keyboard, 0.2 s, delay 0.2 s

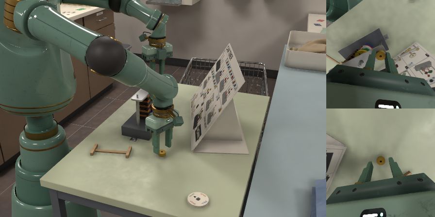R 1 625 987, 0 100 0, -69 0 -73, 46. L -21 495 1305, 0 100 0, 87 0 49, 26. Base. Camera 662, 0 44 90, 100 0 0

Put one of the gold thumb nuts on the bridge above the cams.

L> d1 w1 e6 x6
